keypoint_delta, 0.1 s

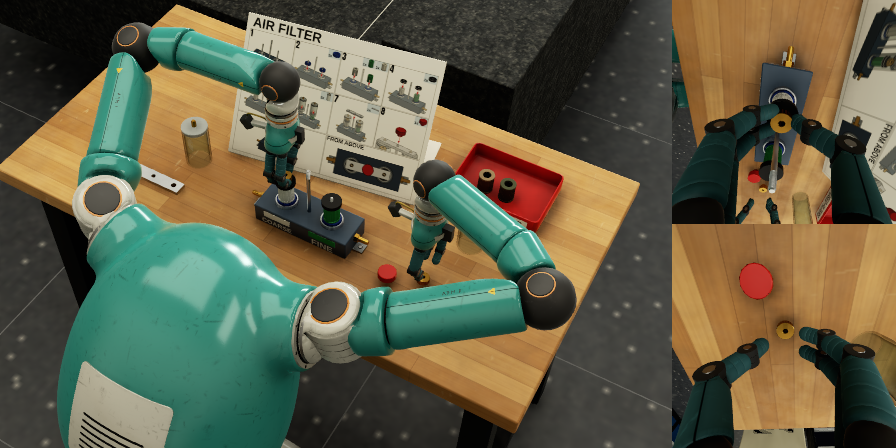R 169 1441 1099, 0 100 0, 50 0 87, 33, tips 0 -25 145, 12 25 147, -12 24 147. L -97 1373 1271, 0 100 0, 40 0 92, 12, tips 0 15 144, 12 -13 145, -12 -16 146. Base. Camera 2337, 0 77 64, 100 0 0

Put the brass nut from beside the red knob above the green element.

R500500500502500503498500496t500500500i500500500m500500499 L502500499502500482496500518t500467479i500525487m500528486 B500500500
